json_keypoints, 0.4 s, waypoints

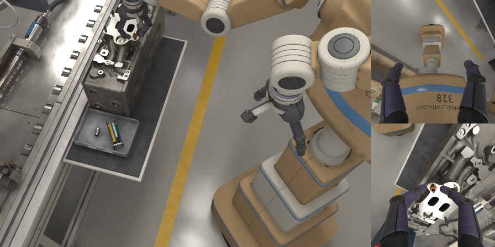R 376 -630 1113, 4 -4 -100, 98 -21 5, 27, tips 0 -22 146, 0 22 146. L 313 -24 1416, -18 0 -98, 0 -100 0, 126, tips 0 75 146, 0 -74 147. Camera 681 193 2117, -25 -39 -88, -86 50 2
{"right": {"points": [370.7, -625.2, 1232.7, 352.9, -625.0, 1111.8, 398.8, -635.0, 1114.1], "thumb": [0.0, -22.0, 146.2], "index": [0.0, 21.6, 146.4]}, "left": {"points": [335.3, -24.6, 1534.1, 313.4, -97.4, 1416.0, 313.5, 48.7, 1416.3], "thumb": [0.0, 74.6, 146.0], "index": [0.0, -74.1, 146.5]}}

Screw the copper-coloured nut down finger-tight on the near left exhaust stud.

{"right": {"points": [371.0, -625.8, 1232.3, 358.5, -646.6, 1112.5, 392.6, -614.0, 1112.5], "thumb": [0.0, -22.0, 146.1]}, "left": {"points": [335.3, -24.5, 1534.2, 313.5, -97.4, 1416.1, 313.5, 48.7, 1416.3]}}
